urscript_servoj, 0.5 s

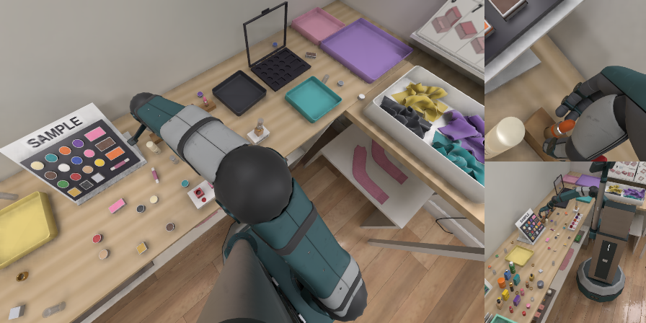R joints -100 42 76 25 0, -71 686 52, 0 0 -100, -17 99 0, 30, tips 15 24 125, 21 69 125, 4 69 125. Torso joints 480. Base. Head 52 69. Camera -25 217 606, 23 28 -93, 78 -62 0
servoj([-1.7376, 0.7274, 1.3257, 0.4439, 0.0002])
rq_move(176)
set_thumb([0.015, 0.024, 0.125])
set_index([0.021, 0.069, 0.125])
set_middle([0.004, 0.069, 0.125])
set_torso([0.480])
set_base([0.000, 0.000, 0.0000])
set_head([0.8995, 1.1997])

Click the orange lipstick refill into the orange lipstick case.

servoj([-1.7388, 0.7280, 1.3256, 0.4431, 0.0012])
rq_move(207)
set_thumb([0.015, 0.031, 0.125])
set_index([0.021, 0.063, 0.125])
set_middle([0.004, 0.064, 0.125])
